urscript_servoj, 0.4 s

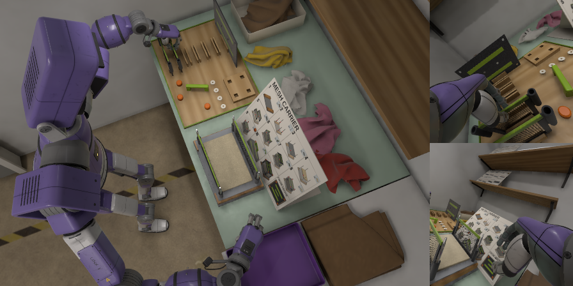R joints 43 52 -25 76 120 -58 -62, 516 -260 235, 14 53 -84, 60 63 50, 34, tips 15 23 124, 24 71 125, 6 71 125, -10 40 66. L joints -24 41 40 105 53 -53 -1, 283 534 126, 0 0 -100, -96 -29 0, 2, tips 15 -36 124, 24 -53 126, 7 -53 125, -10 -40 66. Torso joints 504. Base. Camera 454 -413 1414, -2 35 -94, 100 -8 -5
servoj([0.7471, 0.9085, -0.4284, 1.3318, 2.1028, -1.0200, -1.0837]) # right
rq_move(166) # right
set_thumb([0.015, 0.023, 0.124]) # right
set_index([0.024, 0.071, 0.125]) # right
set_middle([0.006, 0.071, 0.125]) # right
set_ring([-0.010, 0.040, 0.066]) # right
servoj([-0.4123, 0.7158, 0.6901, 1.8322, 0.9237, -0.9185, -0.0106]) # left
rq_move(249) # left
set_thumb([0.015, -0.036, 0.124]) # left
set_index([0.024, -0.053, 0.126]) # left
set_middle([0.007, -0.053, 0.125]) # left
set_ring([-0.010, -0.040, 0.066]) # left
set_torso([0.504])
set_base([0.000, 0.000, 0.0000])

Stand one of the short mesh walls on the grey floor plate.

servoj([0.7473, 0.9081, -0.4283, 1.3308, 2.1030, -1.0206, -1.0843]) # right
set_thumb([0.015, 0.022, 0.124]) # right
servoj([-0.4530, 0.7439, 0.7791, 1.9462, 0.9464, -1.0132, 0.0426]) # left
rq_move(255) # left
set_thumb([0.021, -0.078, 0.100]) # left
set_index([0.019, -0.034, 0.115]) # left
set_middle([0.005, -0.033, 0.113]) # left
set_ring([-0.010, -0.040, 0.061]) # left
